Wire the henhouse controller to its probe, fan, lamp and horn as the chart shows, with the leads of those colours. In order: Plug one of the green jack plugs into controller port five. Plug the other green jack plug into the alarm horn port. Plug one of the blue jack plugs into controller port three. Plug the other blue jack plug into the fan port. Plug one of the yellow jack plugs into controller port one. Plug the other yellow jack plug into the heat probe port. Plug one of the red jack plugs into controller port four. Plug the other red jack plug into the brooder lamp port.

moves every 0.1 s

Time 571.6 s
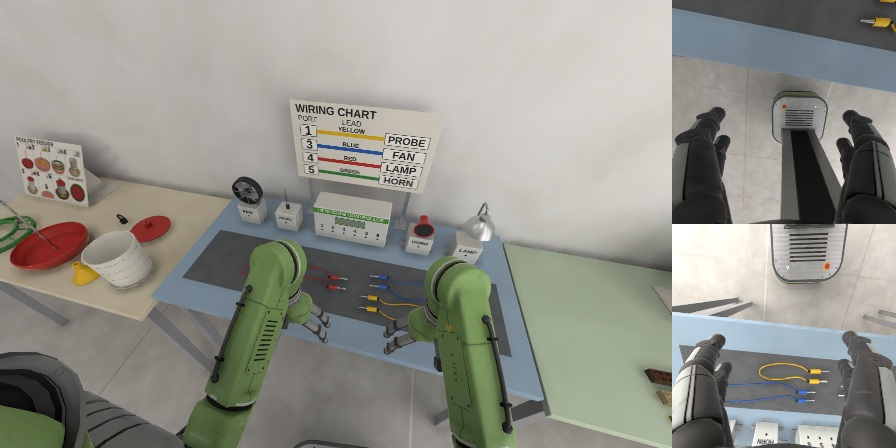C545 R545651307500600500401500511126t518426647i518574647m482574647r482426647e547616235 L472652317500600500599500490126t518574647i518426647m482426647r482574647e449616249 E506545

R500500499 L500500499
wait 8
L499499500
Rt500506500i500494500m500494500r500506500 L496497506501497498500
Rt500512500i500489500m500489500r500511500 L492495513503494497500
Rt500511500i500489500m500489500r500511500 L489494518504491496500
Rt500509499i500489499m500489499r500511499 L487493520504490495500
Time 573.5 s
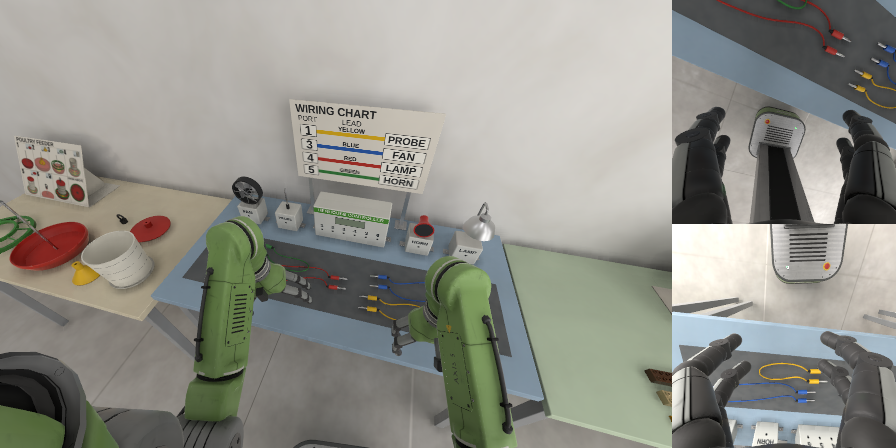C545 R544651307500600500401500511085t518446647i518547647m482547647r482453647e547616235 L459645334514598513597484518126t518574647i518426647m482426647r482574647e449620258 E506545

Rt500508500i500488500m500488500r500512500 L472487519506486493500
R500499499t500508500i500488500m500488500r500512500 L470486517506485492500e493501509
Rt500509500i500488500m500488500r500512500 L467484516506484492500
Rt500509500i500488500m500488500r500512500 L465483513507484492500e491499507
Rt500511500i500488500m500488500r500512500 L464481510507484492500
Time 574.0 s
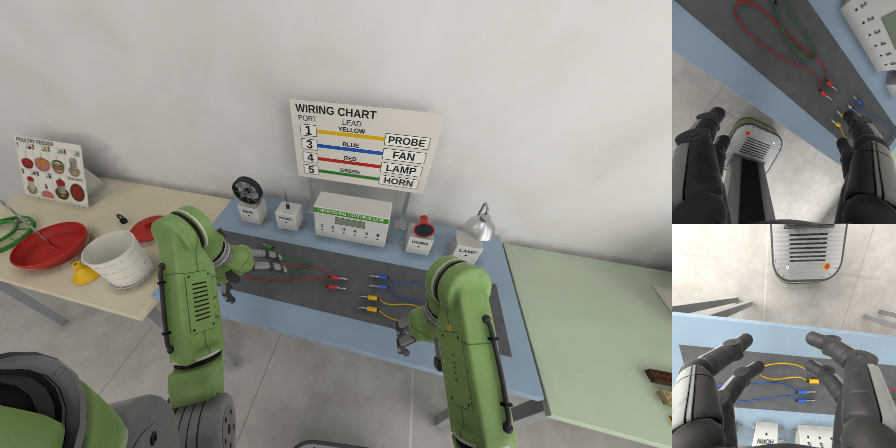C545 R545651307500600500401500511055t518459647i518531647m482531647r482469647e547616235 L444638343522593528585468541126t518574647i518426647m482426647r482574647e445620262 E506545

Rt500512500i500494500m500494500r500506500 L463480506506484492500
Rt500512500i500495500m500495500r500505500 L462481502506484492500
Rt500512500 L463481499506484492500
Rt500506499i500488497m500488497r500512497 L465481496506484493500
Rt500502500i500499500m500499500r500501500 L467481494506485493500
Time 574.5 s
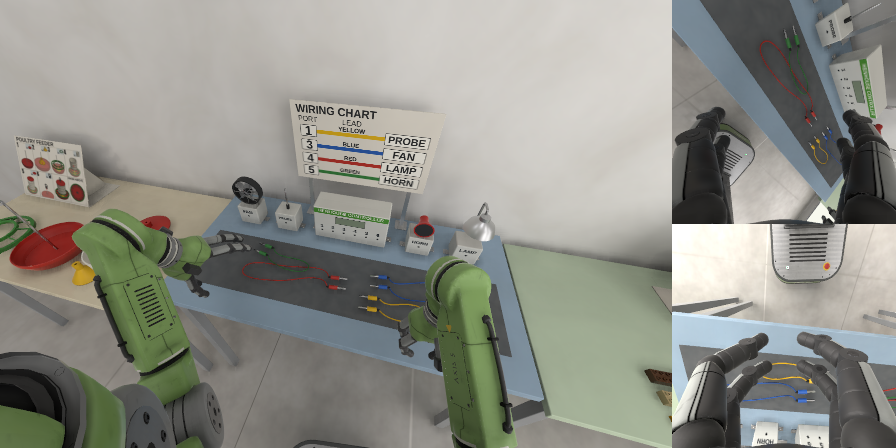C545 R545651307500600500401500511029t518476647i518521646m482521646r482479646e548616235 L424628345525586544565451558126t518574647i518426647m482426647r482574647e439621265 E506545

Rt500502500 L468480491506485493500
L469481489505486493500
L471481487505486493500
L473483486505487493500
L475483485505488494500
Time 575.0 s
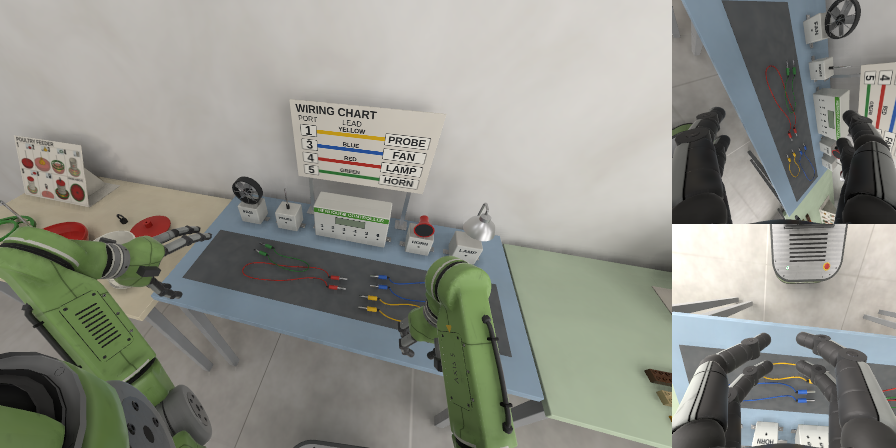C545 R545651307500600500401500511027t518478647i518522647m482522647r482478647e548616235 L408618340523577559541437566126t518574647i518426647m482426647r482574647e433622263 E506545

L478485485504489494500
L480487486504490495500
L482488488503491495500
L486490489503492496500
L492494493
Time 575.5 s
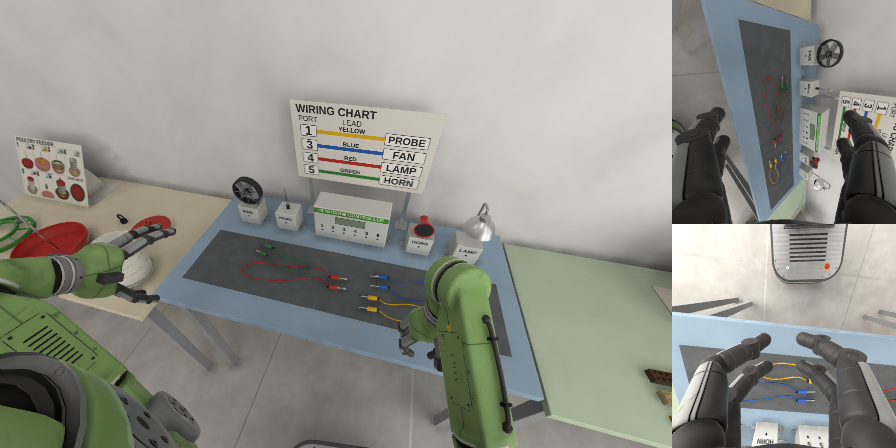C545 R545651307500600500401500511027t518478647i518522647m482522647r482478647e548616235 L398611334519571568523430567126t518574647i518426647m482426647r482574647e429623261 E506545

L497497497500498500500
hold
L501500499500500500500
L501500499
hold
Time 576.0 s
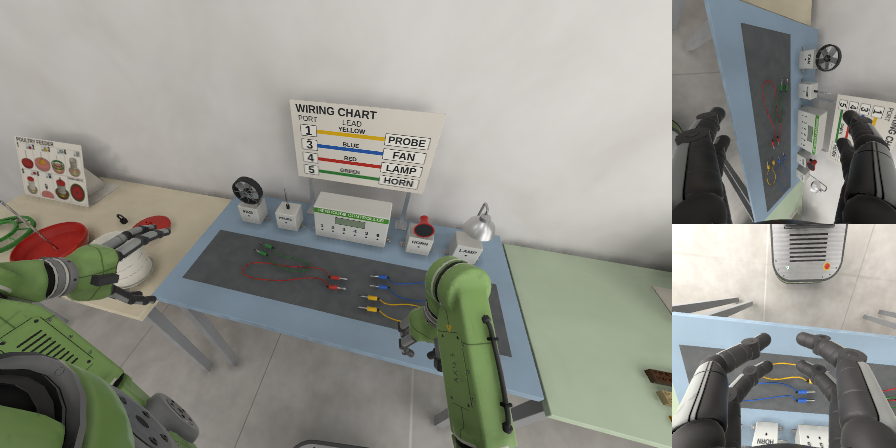C545 R545651307500600500401500511027t518478647i518522647m482522647r482478647e548616235 L397611333518571568521429567126t518574647i518426647m482426647r482574647e429623261 E506545

hold
hold
L501499499
R501499498 L502499498
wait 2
L500499499
hold
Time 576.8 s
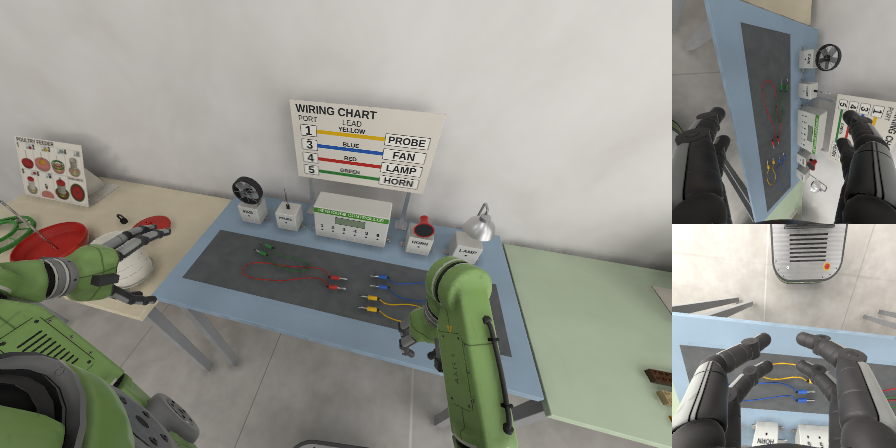C545 R545651307500600500401500511027t518478647i518522647m482522647r482478647e548616235 L397611333518571568521429567126t518574647i518426647m482426647r482574647e429623261 E506545

B501501500
B506506499
B513512497
B520519495
B526524494
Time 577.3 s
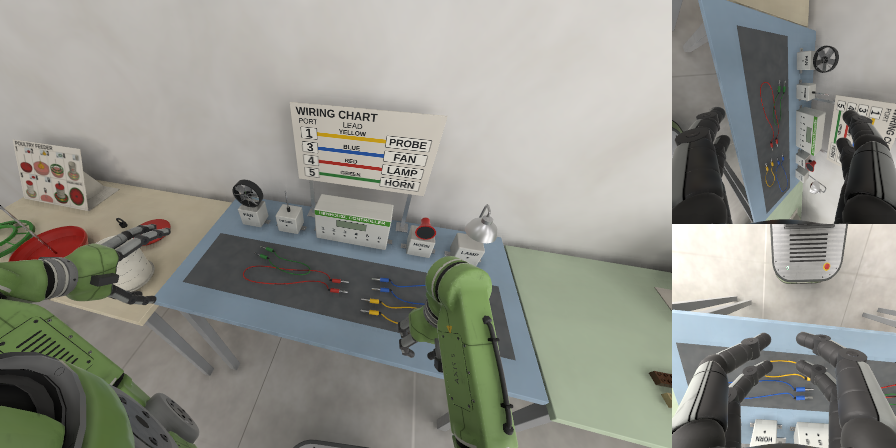C544 R544651308500600501401500511027t518478647i518522647m482522647r482478647e545616238 L397610334518570569522429567126t518574647i518426647m482426647r482574647e427623265 E506545

R497501504 B532530493
B537535492
B541540491
B546543490
B549546489
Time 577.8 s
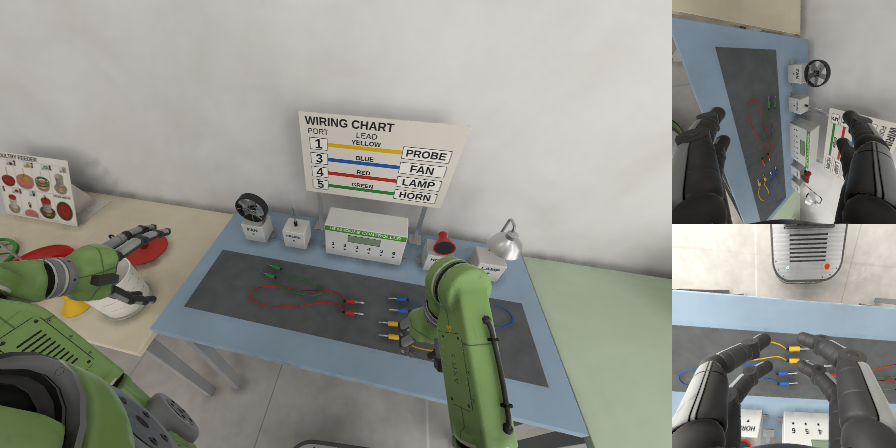C544 R544651307500600500401500511027t518478647i518522647m482522647r482478647e547616236 L397610333518571568522429567126t518574647i518426647m482426647r482574647e429623262 E506545

B551548489
B553550488
B554550488
B553550488
B551549489
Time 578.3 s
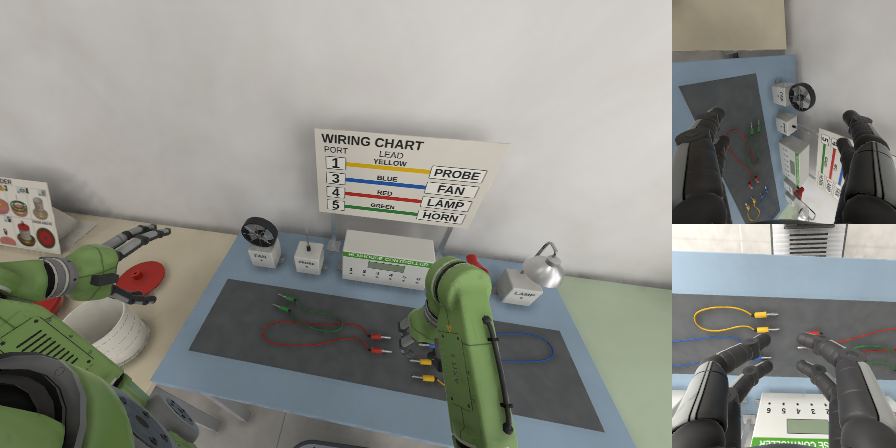C545 R545651307500600500401500511027t518478647i518522647m482522647r482478647e548616235 L397611333518571568521429568126t518574647i518426647m482426647r482574647e429623261 E506545

B549547489
B547544490
B542540491
B537535492
B532531493
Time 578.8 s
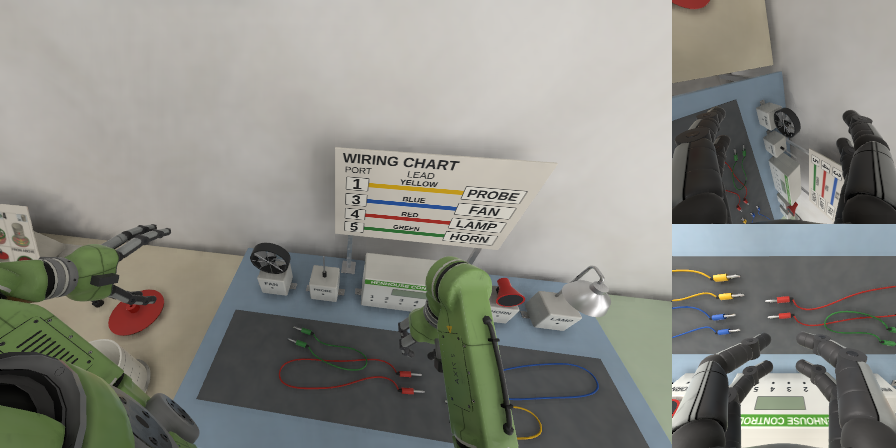C545 R545651306500600500401500511027t518478647i518522647m482522647r482478647e548616234 L398611333518571568521430568126t518574647i518426647m482426647r482574647e430623260 E506545

B527525494
B520519495
B514513497
hold
hold
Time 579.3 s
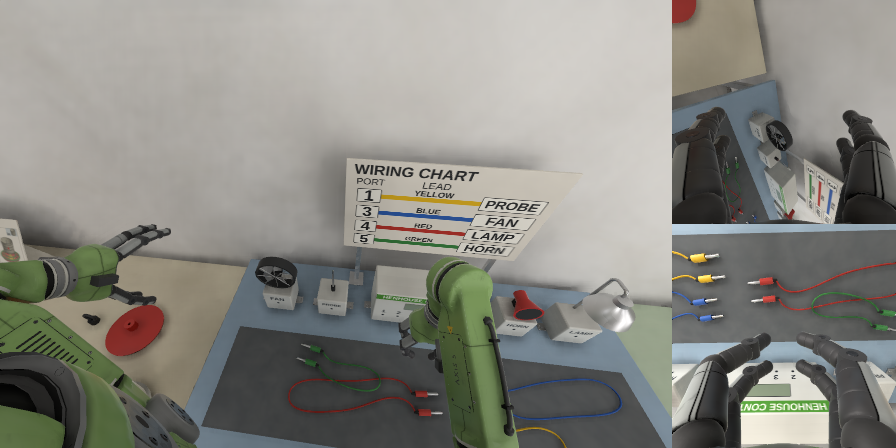C545 R545651306500600500401500511027t518478647i518522647m482522647r482478647e549616233 L398611332518571568521430568126t518574647i518426647m482426647r482574647e430623260 E506545

hold
hold
hold
hold
hold
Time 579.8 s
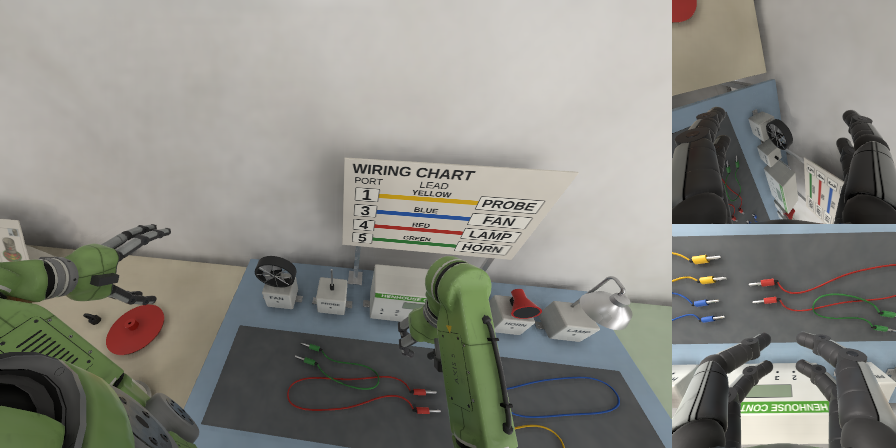C545 R545651307500600500401500511027t518478647i518522647m482522647r482478647e547616235 L397610333518571568522429567126t518574647i518426647m482426647r482574647e429623262 E506545

hold
hold
hold
E497504
E481523
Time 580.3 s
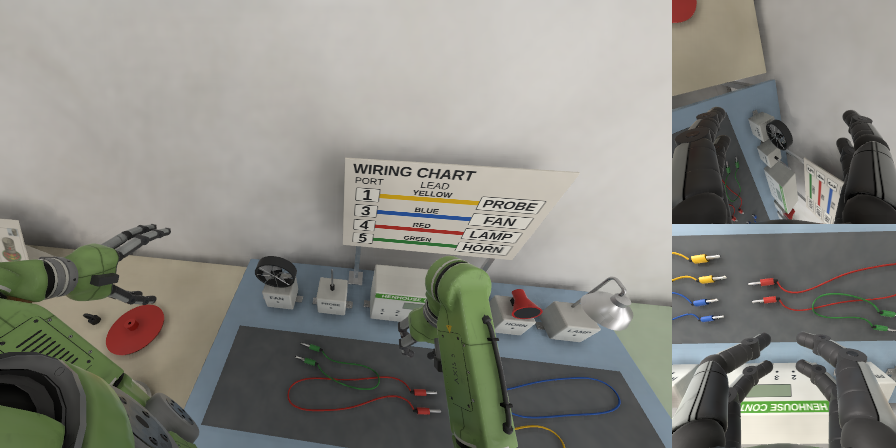C545 R544651307500600500401500510027t518478647i518522647m482522647r482478647e547616235 L397610333518571568521429568126t518574647i518426647m482426647r482574647e429623261 E506545

E460550
E443570
E444570
E461548
hold
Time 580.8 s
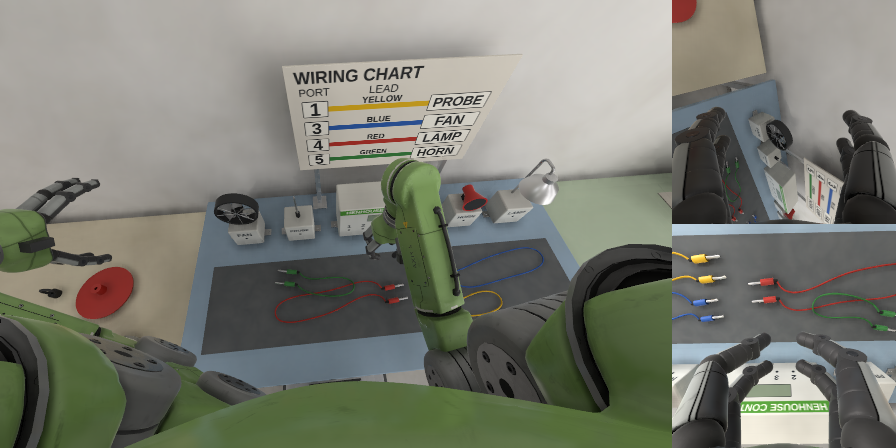C561 R526646320500600500401500487027t518478647i518522647m482522647r482478647e545611251 L376605311502571571505429571126t518574647i518426647m482426647r482574647e424618249 E493561

hold
hold
hold
hold
hold
R492501499500498500500i500499500m500499500r500501500
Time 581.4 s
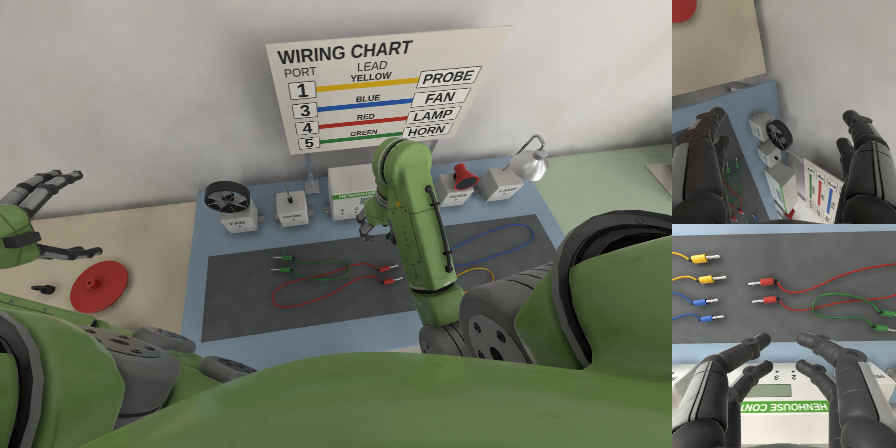C563 R523646321500600500401500484027t518478647i518522647m482522647r482478647e545611253 L374605308500571571503429571126t518574647i518426647m482426647r482574647e423618247 E491563

R482503499500496500500t500504499i500493498m500493498r500507498
R475505499500493500500t500502500i500498500m500498500r500502500
R473506499500491500500t500504499i500494498m500494498r500506498
R471507499500489501500t500500501i500502501m500502501r500498501
R469507499500488501500
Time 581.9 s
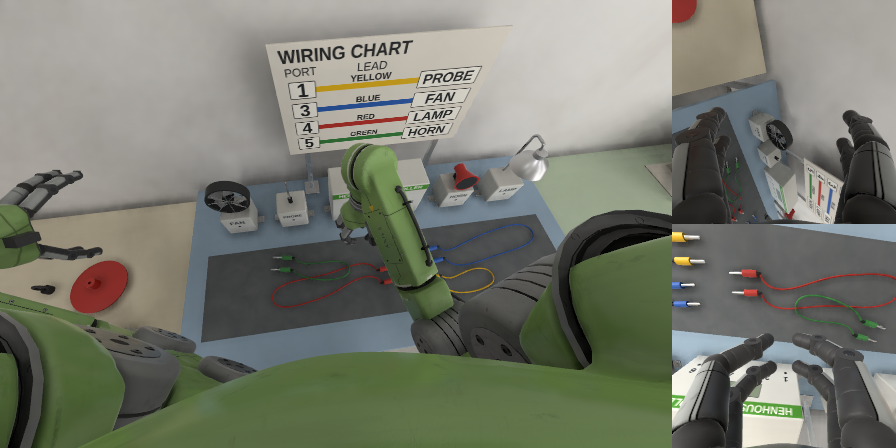C563 R509649321500600500405500469020t518482646i518518646m482518646r482482646e543613257 L374605308500571571503429571126t518574647i518426647m482426647r482574647e424618247 E491563

R469508498500486501500
R470508498501484501500i500501500m500501500r500499500
R471508499501483501500
R472508499500483501500
R474509499500483501500e491500508
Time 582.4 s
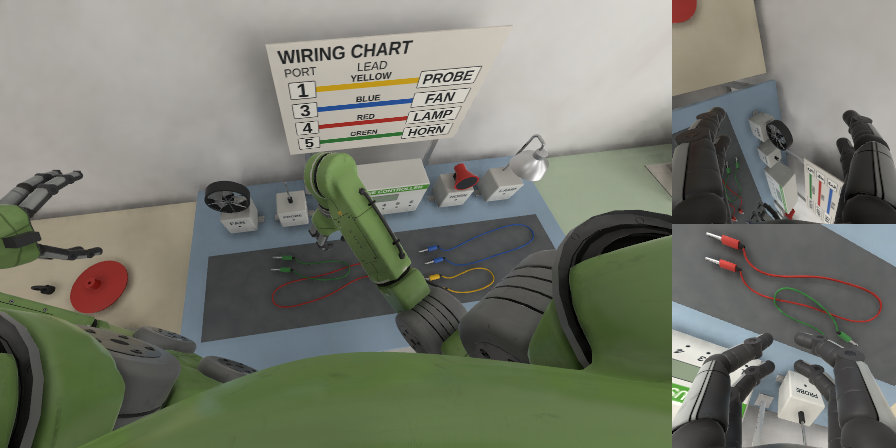C563 R493654321501600500418500443022t518481647i518519646m482519646r482481646e538616263 L374605308500571571503429571126t518574647i518426647m482426647r482574647e424618247 E491563

R475510499500482501500
R476509498500482501500
R477510497501481501500
R479509498501481501500
R481510499500481501500
